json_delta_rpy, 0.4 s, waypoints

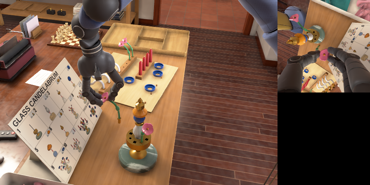R 700 -489 284, -17 0 -98, 93 -33 -17, 19, tips 0 -20 177, 15 21 178, -15 22 178. Base. Camera 961 223 861, -38 -71 -59, -89 46 3

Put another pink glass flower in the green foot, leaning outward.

{"arm": {"position": {"x": -12.5, "y": 52.6, "z": -13.4}, "rotation": {"roll": 1.0, "pitch": -0.4, "yaw": -0.5}, "grip": 0.03, "thumb": {"thumb_x": 0.0, "thumb_y": 12.6, "thumb_z": -4.8}, "index": {"index_x": 0.0, "index_y": -9.7, "index_z": -3.2}, "middle": {"middle_x": 0.0, "middle_y": -7.7, "middle_z": -2.7}}, "base": {"forward": 0.1, "left": 0.2, "turn_left": 0.0}}
